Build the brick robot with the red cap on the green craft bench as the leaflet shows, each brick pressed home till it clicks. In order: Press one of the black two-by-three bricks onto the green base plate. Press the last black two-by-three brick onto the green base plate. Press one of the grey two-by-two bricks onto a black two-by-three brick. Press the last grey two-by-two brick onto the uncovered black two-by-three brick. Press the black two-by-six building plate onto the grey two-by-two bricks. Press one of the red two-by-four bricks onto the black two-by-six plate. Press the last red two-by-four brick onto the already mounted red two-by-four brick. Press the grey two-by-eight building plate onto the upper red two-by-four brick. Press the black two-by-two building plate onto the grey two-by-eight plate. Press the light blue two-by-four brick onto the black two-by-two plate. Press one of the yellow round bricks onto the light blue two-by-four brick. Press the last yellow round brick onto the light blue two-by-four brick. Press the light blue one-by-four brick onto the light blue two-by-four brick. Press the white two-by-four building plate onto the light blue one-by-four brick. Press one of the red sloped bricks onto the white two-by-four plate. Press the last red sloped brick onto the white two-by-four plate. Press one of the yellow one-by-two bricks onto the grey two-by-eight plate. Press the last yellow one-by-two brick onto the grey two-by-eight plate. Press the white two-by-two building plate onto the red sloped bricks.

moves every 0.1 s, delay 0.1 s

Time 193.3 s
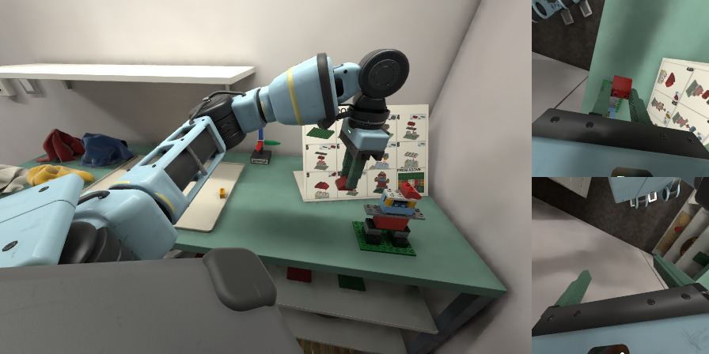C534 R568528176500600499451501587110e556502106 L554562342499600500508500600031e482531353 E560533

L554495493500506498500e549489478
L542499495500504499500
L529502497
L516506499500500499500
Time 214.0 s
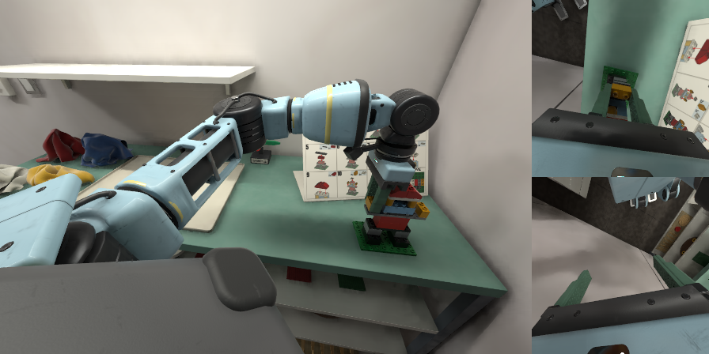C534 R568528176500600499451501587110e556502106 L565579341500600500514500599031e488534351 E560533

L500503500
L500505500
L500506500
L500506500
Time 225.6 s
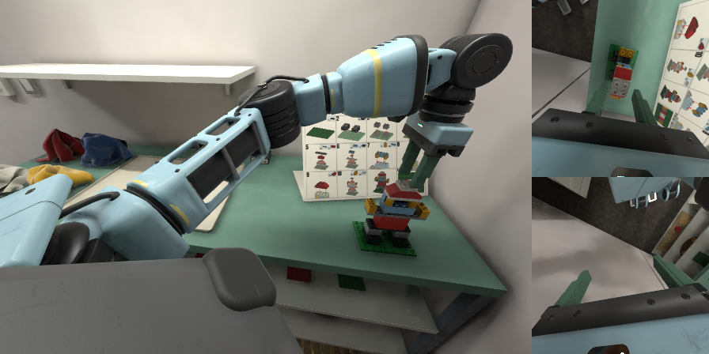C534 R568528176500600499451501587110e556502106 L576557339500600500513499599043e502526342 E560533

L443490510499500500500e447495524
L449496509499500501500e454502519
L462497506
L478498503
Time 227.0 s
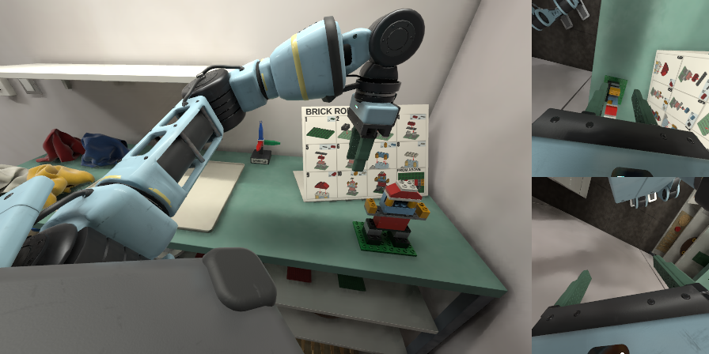C534 R568528176500600499451501587110e556502106 L548552343500600500513500599043e476523352 E560533

done
